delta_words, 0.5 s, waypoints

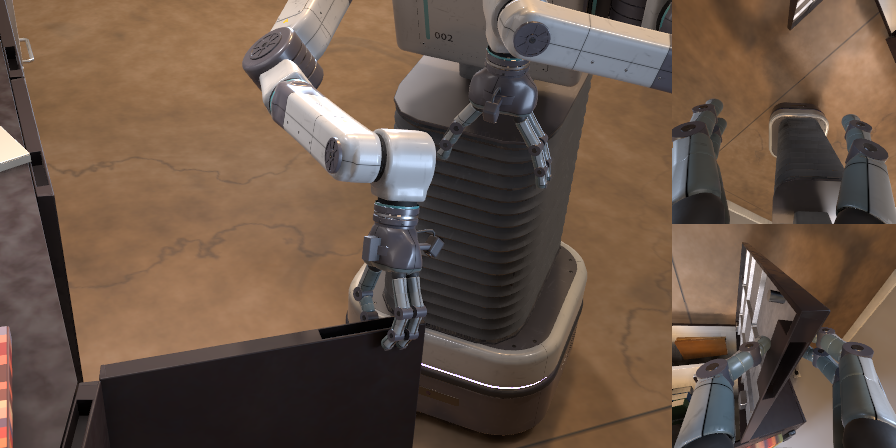R 91 874 1009, -7 90 -43, 60 -31 -74, 30, tips 0 -23 146, 12 25 147, -12 22 147. L 248 728 1215, 0 100 0, -91 0 41, 126, tips 0 75 145, 12 -74 147, -12 -74 147. Camera 1607, 2 57 82, 100 -3 0

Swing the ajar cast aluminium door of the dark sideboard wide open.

R right 11 up 2 near 49 tipnear 3 cw 5 close 14t500502500i500494498m500500500 L right 0 tipaway 0
